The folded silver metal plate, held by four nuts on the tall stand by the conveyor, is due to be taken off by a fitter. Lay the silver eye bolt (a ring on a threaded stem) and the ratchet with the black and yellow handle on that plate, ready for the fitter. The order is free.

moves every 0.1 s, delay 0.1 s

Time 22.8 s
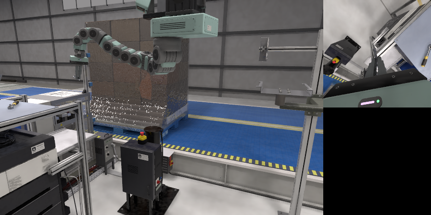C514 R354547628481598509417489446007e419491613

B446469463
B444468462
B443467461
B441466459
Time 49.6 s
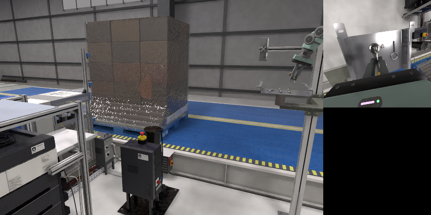C514 R719547606475595517412470537015e755493545

R508507493498501500500
R514517487495502500500e514505494
R516527484493503500500e516505494
R514532486491502499500
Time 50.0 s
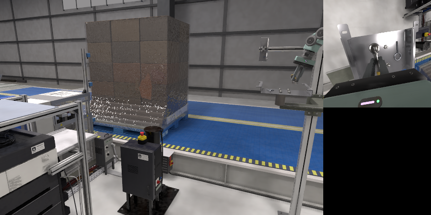C514 R722551603475596514413472539015e758495544

R506532491491500499500
R502524496493500499500
R500517498496500499500e494507507
R500510501498500499500e496508504
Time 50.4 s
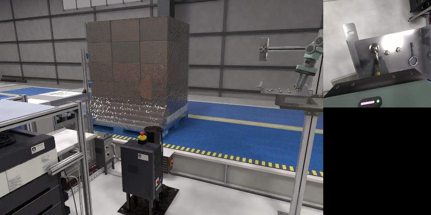C514 R726564599476597502413478544015e759499546

R499509501
hold
hold
R501499500
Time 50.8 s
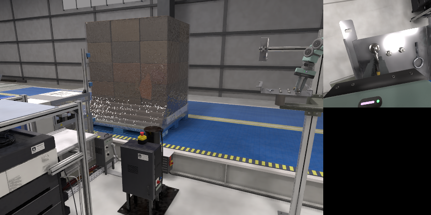C514 R726568599477597500413479545015e757501547

hold
hold
R500500500
R500502500500500500519
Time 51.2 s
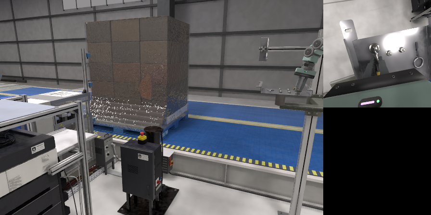C514 R726568599477597500413479545015e758501547

hold
hold
hold
hold
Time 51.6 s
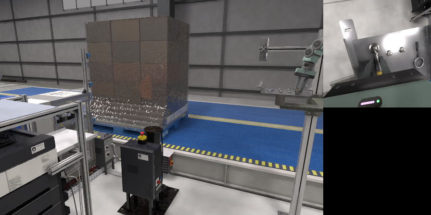C514 R726569599477597500413479545026e758501547

hold
R501500499
R501495500502500500500
R500487501504500500500
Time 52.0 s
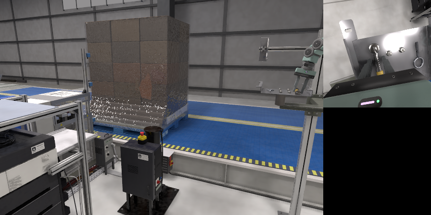C514 R726568599477597500413479545034e758501547

R498476502506500501500
R498468504507500501530
R499464507510500501500e507485489
R499462511512500502500e509485489
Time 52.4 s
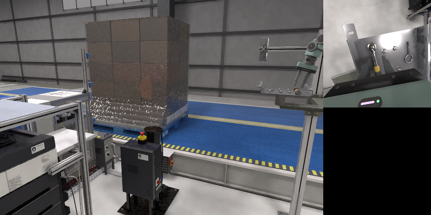C514 R726557600476597510413474542034e759500544

R501464513512500502500
R498467514512499501500
R499474512510500501500
R500483508507500501500
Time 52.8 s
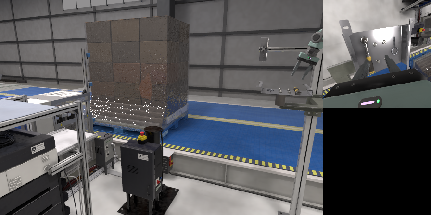C514 R725542606475593527413466536059e762495539

R500492504504500501500
hold
hold
hold
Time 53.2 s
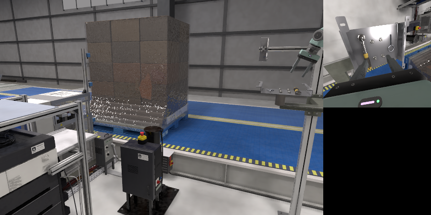C514 R725539607474591532414464535064e762495538

hold
hold
hold
hold
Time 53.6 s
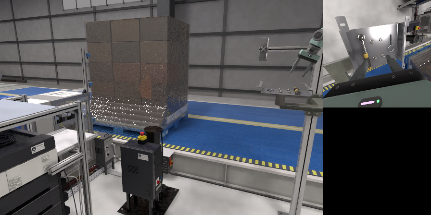C514 R725539607474591532414463535064e762495538

hold
hold
hold
hold
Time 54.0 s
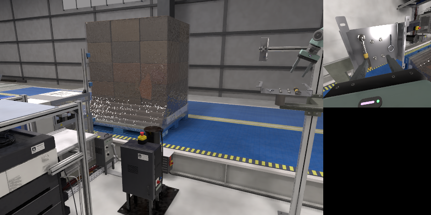C514 R725539607474591532414463535064e762495538

done
